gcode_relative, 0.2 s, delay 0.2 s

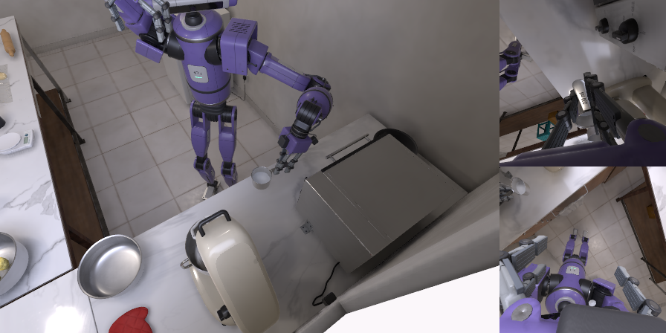R 338 -12 1564, 0 0 -100, 0 -100 0, 128. L 419 455 1137, 28 -23 -93, 78 62 9, 18. Camera 1006 457 1969, -56 -12 -82, -22 98 1

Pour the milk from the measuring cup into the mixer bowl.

T2 G91 G1 X42.6 Y-5.5 Z15.1 A0.8 B-0.7 C-1.5 S0.2
